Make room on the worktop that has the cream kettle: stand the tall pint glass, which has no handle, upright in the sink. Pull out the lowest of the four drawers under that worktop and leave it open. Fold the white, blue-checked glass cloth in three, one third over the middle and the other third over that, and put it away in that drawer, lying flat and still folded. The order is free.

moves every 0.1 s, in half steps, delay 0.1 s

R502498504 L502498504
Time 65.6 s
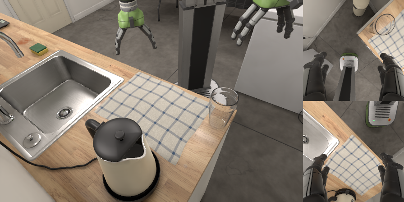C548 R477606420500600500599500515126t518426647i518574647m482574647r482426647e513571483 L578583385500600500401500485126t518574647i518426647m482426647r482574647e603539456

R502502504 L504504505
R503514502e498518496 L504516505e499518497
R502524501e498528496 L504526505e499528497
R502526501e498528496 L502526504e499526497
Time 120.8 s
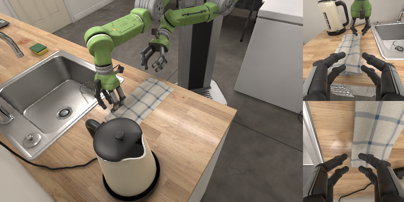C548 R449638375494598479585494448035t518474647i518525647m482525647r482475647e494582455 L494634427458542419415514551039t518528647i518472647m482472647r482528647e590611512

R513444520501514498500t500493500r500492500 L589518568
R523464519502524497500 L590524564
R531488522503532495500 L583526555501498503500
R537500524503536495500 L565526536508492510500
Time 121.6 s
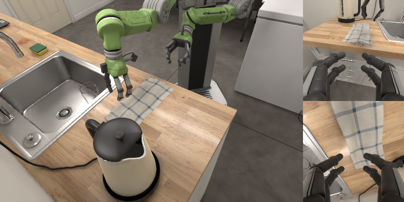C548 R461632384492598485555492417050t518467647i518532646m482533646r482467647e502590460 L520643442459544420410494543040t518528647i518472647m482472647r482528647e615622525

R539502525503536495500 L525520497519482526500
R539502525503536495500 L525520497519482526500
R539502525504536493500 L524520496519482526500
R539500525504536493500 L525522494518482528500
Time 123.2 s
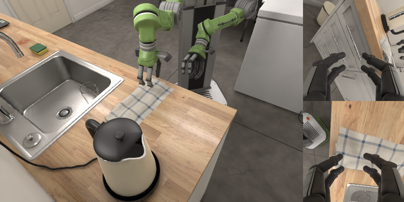C548 R491635404497600499455498411050t518467647i518532646m482533646r482467647e517599473 L539662437460555427441423475040t518528647i518472647m482472647r482528647e626625529

R524516518503528495500 L525522494518482528500
R520530513502516497500 L523520493519482526500
R515542510501506498500 L523520493517484525500
R508544505 L519518496513486520500
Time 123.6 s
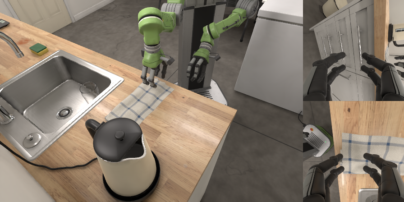C548 R495641407500600501443501418050t518467647i518532646m482533646r482467647e519603475 L543667435458556429461418458040t518528647i518472647m482472647r482528647e628626530

R502538504 L515512498511490516500
R501520503 L510506499508494510500
R501504503 L507504500504496505500
hold
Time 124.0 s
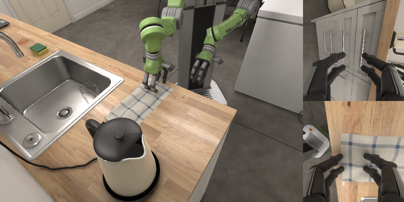C548 R495646407500600501443501418050t518467647i518532646m482533646r482467647e519607476 L546669434457557430470418451040t518528647i518472647m482472647r482528647e629626531

hold
hold
hold
hold
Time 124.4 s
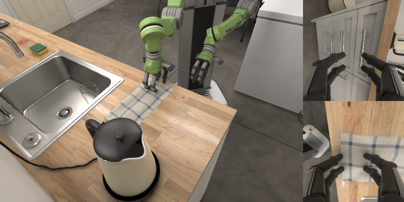C548 R495646407500600501443501418050t518467647i518532646m482533646r482467647e519607476 L546670434457557430470418451040t518528647i518472647m482472647r482528647e629626531

R500500500
hold
R502498501
hold
